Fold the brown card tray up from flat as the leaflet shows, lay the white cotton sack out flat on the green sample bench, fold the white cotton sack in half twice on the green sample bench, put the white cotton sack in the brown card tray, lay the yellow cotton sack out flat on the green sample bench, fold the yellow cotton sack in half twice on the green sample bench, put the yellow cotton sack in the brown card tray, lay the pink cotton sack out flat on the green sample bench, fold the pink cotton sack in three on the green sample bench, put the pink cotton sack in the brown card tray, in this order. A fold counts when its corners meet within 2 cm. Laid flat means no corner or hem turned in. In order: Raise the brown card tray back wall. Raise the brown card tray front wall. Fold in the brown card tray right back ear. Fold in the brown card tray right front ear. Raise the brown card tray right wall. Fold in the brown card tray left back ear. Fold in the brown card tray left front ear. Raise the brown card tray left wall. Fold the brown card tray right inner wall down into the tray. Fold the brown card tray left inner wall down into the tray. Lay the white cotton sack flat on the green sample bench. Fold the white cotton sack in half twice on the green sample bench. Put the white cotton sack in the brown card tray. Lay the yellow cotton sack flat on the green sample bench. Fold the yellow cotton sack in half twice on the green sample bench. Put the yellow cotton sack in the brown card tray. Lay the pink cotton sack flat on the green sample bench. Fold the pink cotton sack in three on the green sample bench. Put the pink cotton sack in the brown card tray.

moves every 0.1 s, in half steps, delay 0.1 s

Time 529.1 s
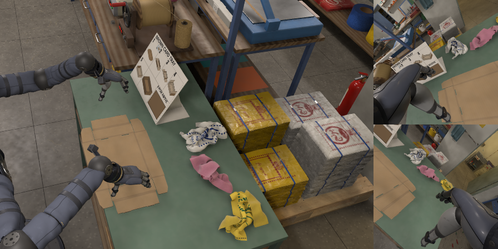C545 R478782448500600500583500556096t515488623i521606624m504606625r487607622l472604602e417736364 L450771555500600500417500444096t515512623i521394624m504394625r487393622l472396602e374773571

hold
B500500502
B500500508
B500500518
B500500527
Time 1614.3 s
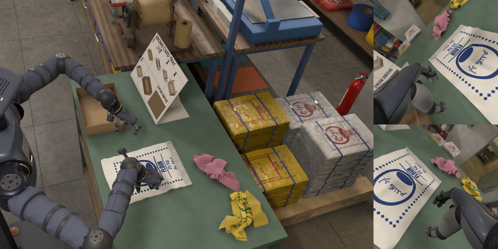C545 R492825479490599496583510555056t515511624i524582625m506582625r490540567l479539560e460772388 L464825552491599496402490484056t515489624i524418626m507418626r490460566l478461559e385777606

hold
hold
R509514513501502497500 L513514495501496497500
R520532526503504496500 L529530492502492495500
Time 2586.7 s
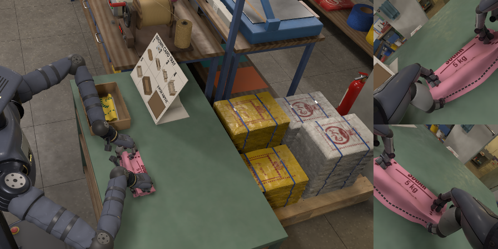C545 R486850493499600504585499552030t515519625i523565626m507564624r490540566l479539559e460793397 L466850536503600496404502474030t515481625i524436626m506435625r490460566l479461559e403767595

R509514500t500506500i500494500m500496501 L510510506t500494499i500507499m500505500
R510514502t500507500i500493500m500496501 L509510504502498499500t500493499i500507499m500505500
R510514502t500507499i500493499m500496500 L507510505i500507499m500505500
R510514502499500498500t500503499i500493499m500496500 L508512507500500500500t500498500
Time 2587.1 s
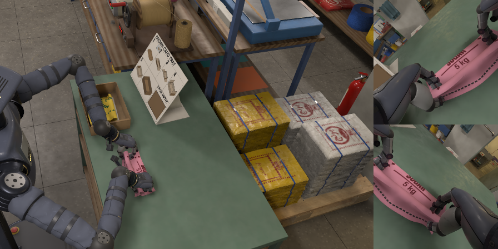C545 R487850494499600505585498552021t515522625i524558626m507559625r490540566l479539559e460793398 L468850537504600497404502473019t515477624i524444626m507442625r490460566l479461559e404768594

Ri500493499m500496500 L507512505i499506500m500505500
Rm500496501 L505512504500500500500i499506499m500505500
Ri500495499m500496501 Li499506499m500505500
R504514498m499500500 Lm500505500
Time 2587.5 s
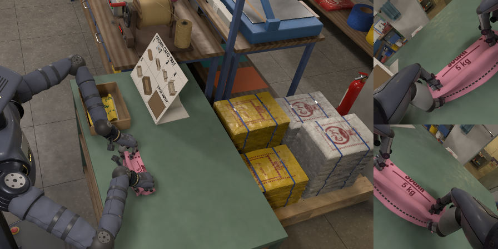C545 R488850494500600505585498552016t516522624i524551626m507554625r490540566l479539559e460793398 L469850538504600496404503473017t515480625i524448626m507447625r490460566l479461559e404768594

Rt499509499i499497499m499499499r500500499 Lt500493499i499502499m499501499
R501514497t500514498i498496498m499497498r500500497l500500498 Lt500487498i498504498m499503498r500500499
Rt500516497i498495498m500496498l500500497 Lt500483497i498506498m499505497r500500497l501499498
Ri498495498r500500497 L499512503t501482497i498507498m499506498
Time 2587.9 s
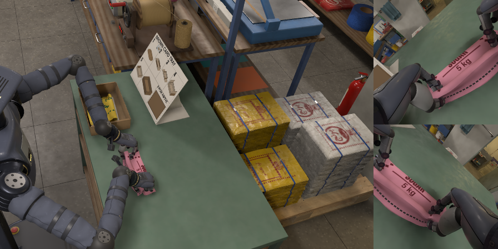C545 R488850494500600505585498553010t516525624i524548625m506552624r490540565l479539559e460793399 L469850538504600496404503473016t515480625i524450626m506448625r490460566l479461559e404768594

Rm500495499r500500497l501500497 Lr500500497l501499497
Ri498494498r500500497 L499512503m500507497r500500497
Rt500512498r500500497l501501498 Lt500484496i498507497r500500497l500500498
Ri498493497r500500497l500500498 Lt499487497m500505498r500500497l500500498
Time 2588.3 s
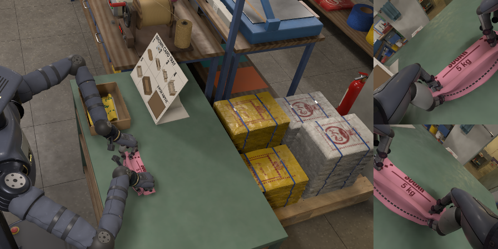C545 R488850494500600505585498552008t516527624i524549625m506552625r490540561l479539555e460793398 L469850537504600496404503473007t517473624i524452625m506451625r490460562l479460556e404768594

Rt500513497m500495498l500500498 Lr500500497l500500498
Rt500516496i497492497m499493497r500501498l500501498 Lt499486497i497507498m499506498l500499498
Rt501523493i496489495m499490495 Lt500478493i496510495m499509495r500499498l500499498
R501512497t501525492i495488495m499489495r499501499l500501499 L499508503t501476492i496512494m498511494l500499498
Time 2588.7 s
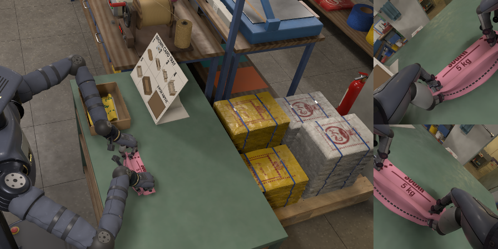C545 R488850494500600505585497552008t516527624i524549625m506551625r491540558l479540553e460793398 L469850538504600496404503473005t517472624i524452625m506451625r490460559l479460554e404768594

R501506497r499501499 L499502503t500476492r499499498
R502494499l500501499 L501490502m497510495r499499499l500499499
R504466500t500525492i499487494r500501499l500501499 L504462503i494509496l500499499
R506438499m498491495r500501499 L505438504t500476492m497511494r500499499
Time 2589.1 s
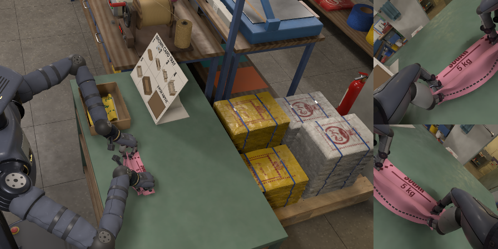C545 R489850494499600504585498552005t519529624i519548625m507549624r490541557l479541552e460793398 L469849538504600496404503473002t518470624i526454624m508452625r490459557l478459552e403767594

R504438500m498492496 L504438503i495511495r500499499e491458505
R503454501r500501499 L501454502m498511494r500499499e496466500
R503476501 L503476501
Lt499476492m499512494
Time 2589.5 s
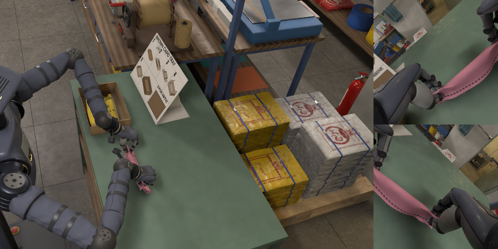C545 R489838494500600504585498552003t519531624i519550625m503546623r490542556l478542551e462788398 L470838538504600497404503473002t518470624i526453625m505452625r490458556l478458551e402760595

L501500502
Lt499475491
hold
hold
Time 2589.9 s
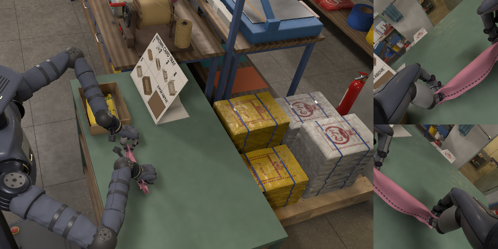C545 R490837494500600504585498552003t519531624i519550625m503546623r490543556l478542551e462787398 L470837538504600497404503473002t519470624i526453625m508453626r490457556l478458551e402759595

hold
hold
hold
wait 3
R497482499501502502500 L498482501500502500500
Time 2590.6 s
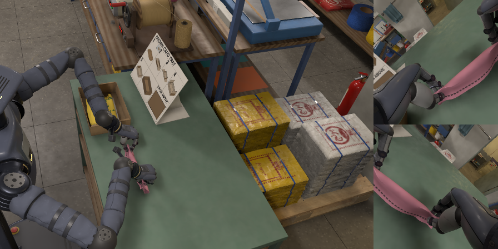C545 R490837494500600504585498552003t519531624i519550625m503546623r490543556l478542551e462787398 L470837538504600497404503473002t519470624i526453625m508453626r490457556l478458551e402759595

R493462499 L497462504499504503500
R489438501499504503500 L496442505497508504500
R487424500498504505500e510462506 L496428505497510504500e475454508
R483418502498504505500e511456503 L496418506498510505500
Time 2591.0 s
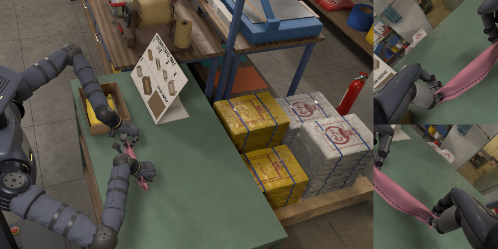C545 R488830494498600505586499551003t519531624i519550625m503546623r490543556l478542551e462784398 L470829539502600496403501476002t519470624i526453625m508453626r490457556l478458551e399755597

R485420501500504504500 L496420506498510505500
R487434502500502504500 L498436505497508504500
R492454502499502503500 L497456504497506504500
R496476500 L499476503
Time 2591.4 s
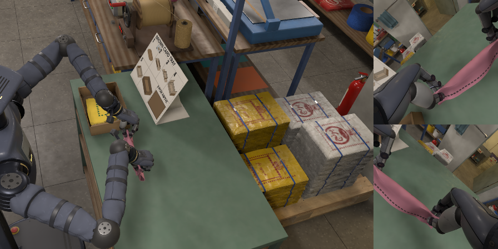C545 R485813495495600505587502549003t519531624i519550625m503546623r490543556l478542551e464776400 L469813540499600494401498483002t519470624i526453625m508453626r490457556l478458551e393746599

hold
hold
hold
hold
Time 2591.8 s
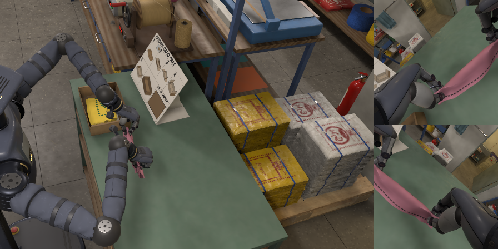C545 R484810495495600504588503548003t519531624i519550625m503546623r490543556l478542551e465775400 L469810540498600494401497484002t519470624i526453625m508453625r490457556l478458551e392744599

hold
L498502501
hold
hold
R500500500
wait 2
B500500502
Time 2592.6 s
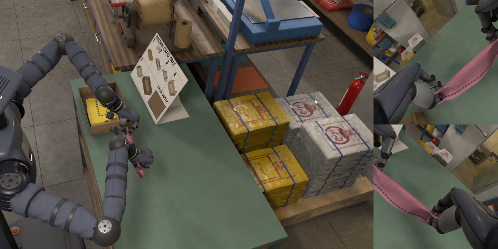C545 R484810495495600504588503548003t519531624i519550625m503546623r490543556l478542551e465775401 L469810540498600494401497484002t519470624i526453625m508453625r490457556l478458551e392745599

B500500510
B500500523
R499500503 L499500503 B500500537
L498500505 B500500548
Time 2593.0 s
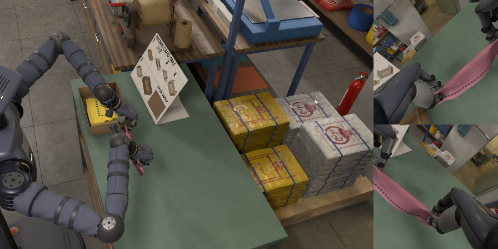C545 R484810499495600504586503551003t519531624i519550625m503546623r490543556l478542551e467775404 L467810543498600494402497481002t519470624i526453625m508453625r490457556l478458551e388745600

B500500557
R499498503 L497500504 B500500564
B500500570
B500500574
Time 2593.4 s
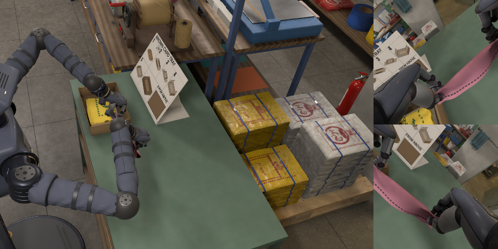C545 R477810525494600503575503566002t519531624i519550625m503546623r490543556l478542551e477775425 L451810565499600493407497463002t519470624i526453625m508453626r490457556l478458551e367745605

Rt498523492 B500500576
B500500576
R499500498 B500500573
R499500498 B500500567
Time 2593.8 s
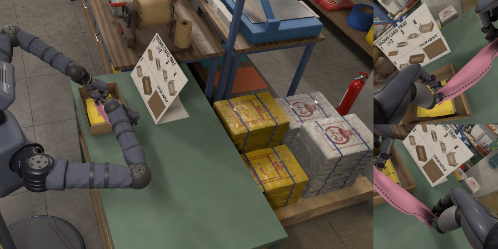C545 R462810552493600501558503582002t520531624i519550626m503546623r490543556l478542551e485775455 L428810586501600493418497443002t519470624i526453625m508453626r490457556l478458551e337745605

B500500560
B500500552
B500500542
R503500496 B500500529
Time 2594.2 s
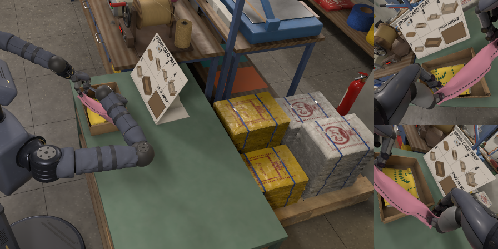C545 R446810570493600500542503590001t521532624i519551626m503545623r490543556l478542551e486775480 L407810597502600493429497429002t519470624i526453625m508453626r490457556l478458551e313745600

B500500516
R504500495 L504498495
hold
L502500499
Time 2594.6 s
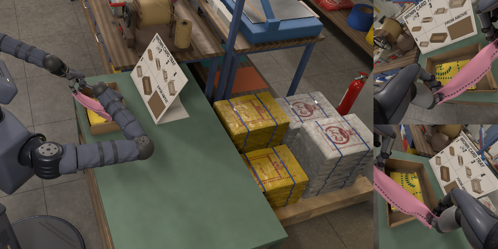C545 R442810574493600500539503592001t521532624i519551626m503545623r490543556l478542551e486775488 L402810599502600494433497426002t518470624i526453625m508453626r490457556l478458551e305745597

hold
hold
hold
hold
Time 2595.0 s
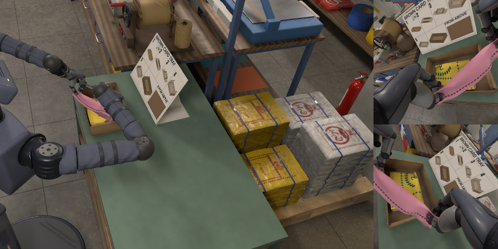C545 R443810573493600500539503592001t521532624i519551626m503545623r490543556l478542551e486775487 L402810599502600494432497426002t518470624i526453625m508453626r490457556l478458551e306745598

R489500501500506500500 L497500508498508501500
R476500501498516501500 L492500520498516501500
R462498504496524502500 L488500533496522502500
R449498506495530503500 L483498542497530504500
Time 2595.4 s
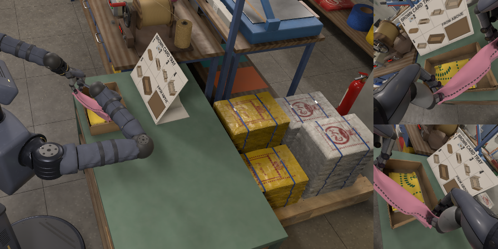C545 R439810573493600500546504589001t521532624i519551626m503545623r490543556l478542551e485775490 L402810602501600493427496432002t519470624i526453625m508453626r490457556l478458551e304746598

R445500506496532505500 L482498545497534504500
R444500504496532505500 L482500543496534505500
R435502504496532505500 L476502541496532505500
R424506505494534505500e450484573 L468504539496532505500
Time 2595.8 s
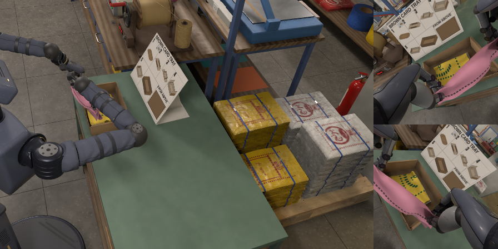C545 R429810575490599499563507577002t520531624i519551626m503545623r490543556l478542551e478775503 L398810610496599490414492449002t519470625i526453625m508453626r490457556l478458551e299749598

R412510507495532507500e440458576 L458510537496534506500
R410512508495530507500e439444569 L455514534496532506500e489516501
R420528502496526506500e443454556 L455530523496526506500e484518499
R438546498496518506500e456472538 L463546510498518505500
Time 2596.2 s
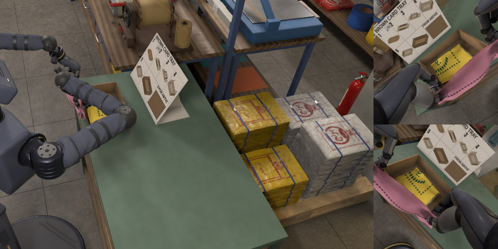C545 R410812576485599498579513559002t520531624i519551626m503545623r490543556l478542551e466768519 L390812618489599489405486472002t519470625i526453625m508454626r490457556l478458551e295753598

R461552495e472500523 L474552502
R481544494499502503500e488516511 L485544497499502503500
R493526495 L491524496
L496510497
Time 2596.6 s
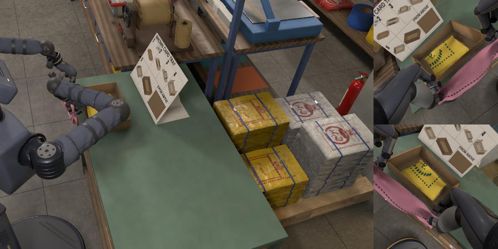C545 R401823575482598498584517552002t520531624i519551626m503545623r490543556l478542551e459766525 L383823620485598488404483480002t519470625i526453625m508454625r490457556l478458551e292758598

hold
hold
hold
R511504503 L511504503501500497500
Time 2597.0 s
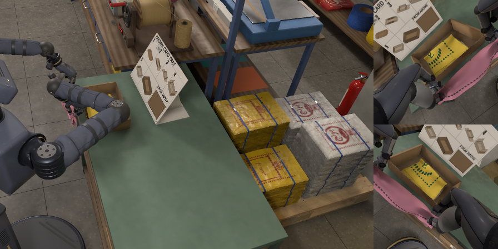C545 R400823575482598498583517553002t520531624i519551626m503545623r490543556l478542551e459767525 L383824619485598488404483480002t519470625i526453625m508454625r490457556l478458551e292758598

R520512508503500496500 L520510508502500495500
R532518510503502492500 L531516513504500494500
R541520515504500491500 L539518516504500491500
R545516518504500491500 L547518517504500491500
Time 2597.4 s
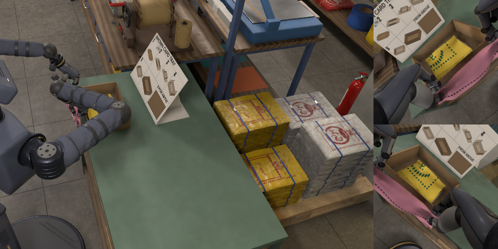C545 R406826577485599500584513552002t519531624i519551626m503546623r490543556l478542551e460767524 L388826622489599490403487479002t519470625i526453625m508454625r490457556l478458551e294760599

R547514517503500492500 L547514517504500491500
R547512517504500491500 L547512517504500491500
R547514517503500489500 L547514517503500489500
R545516518503500489500 L545516518505500488500
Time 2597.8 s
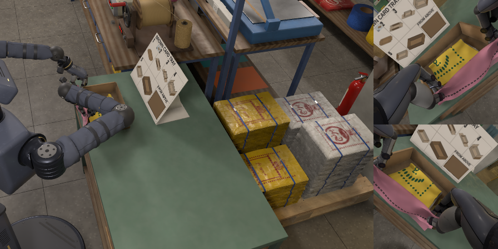C545 R416829581492600502585506553002t519531624i519551626m503546623r490543556l478542551e464768521 L399830625496600493402494479002t519470625i526453625m508454626r490457556l478458551e302764600

R545518518505502488500e508498494 L543518518505500488500
R536516513504500491500e506496495 L536516513504500491500
R525510510504500494500 L525512510503500492500
R513504504 L512504505
